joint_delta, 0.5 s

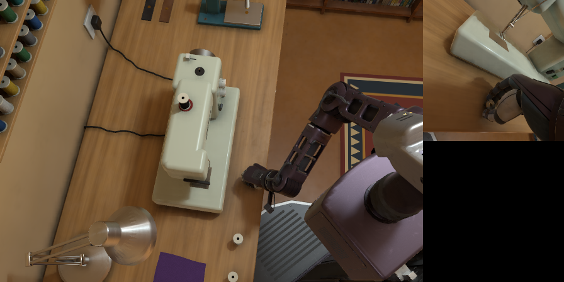R joints 45 15 -123 98 -6 -70 107, 298 42 13, 0 0 -100, 94 34 0, 17, tips 12 21 105, 20 50 106, 5 51 106, -9 34 55, -18 33 50. Torso joints 780. Camera 98 265 1253, 30 -16 -94, -59 -81 -5

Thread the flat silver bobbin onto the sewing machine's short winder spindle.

R602534532671591404459484t501516496i499494498m500493497r500500497l500500498
